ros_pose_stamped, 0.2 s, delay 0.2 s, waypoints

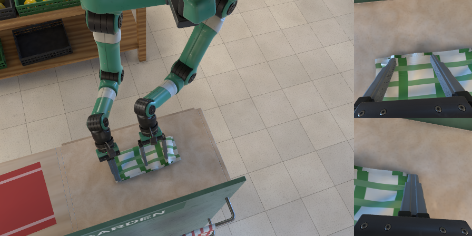R 391 -270 1158, 64 11 -76, 16 -99 0, 0. L 366 -107 1190, 52 6 -85, 9 -100 -1, 73. Base. Camera 810 -250 2488, -41 19 -89, 27 96 8
right_pose: {position: {x: 0.3909, y: -0.2696, z: 1.1580}, orientation: {x: -0.934, y: -0.074, z: -0.347, w: 0.030}}
right_gripper: {position: 0.0000}
left_pose: {position: {x: 0.3664, y: -0.1075, z: 1.1901}, orientation: {x: -0.962, y: -0.044, z: -0.270, w: 0.018}}
left_gripper: {position: 0.0733}
base: {forward: 0.0000, left: 0.0000, turn_left: 0.000}

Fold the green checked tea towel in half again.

right_pose: {position: {x: 0.3898, y: -0.2696, z: 1.1568}, orientation: {x: -0.934, y: -0.075, z: -0.349, w: 0.029}}
right_gripper: {position: 0.0014}
left_pose: {position: {x: 0.3771, y: -0.0689, z: 1.1801}, orientation: {x: -0.962, y: -0.044, z: -0.269, w: 0.018}}
left_gripper: {position: 0.0318}
base: {forward: 0.0000, left: -0.0004, turn_left: 0.000}
